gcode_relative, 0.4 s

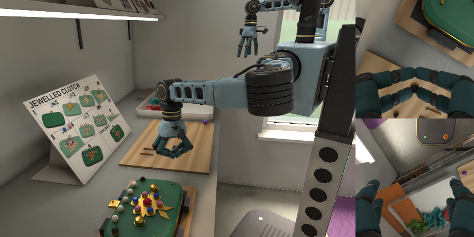R 365 -248 327, 0 0 -100, 0 100 0, 112, tips 19 -66 131, 19 66 131, -19 66 131, -19 -66 131. L 276 467 69, -6 3 -100, 54 84 -1, 0, tips 19 6 108, 19 -7 108, -19 -11 109, -19 11 109. Base. Camera -167 1001 476, 58 -73 -36, -78 -62 0

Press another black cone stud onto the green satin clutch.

T2 G91 G1 X-34.4 Y53.8 Z11.5 A0.1 B0.2 C2.4 S0.0
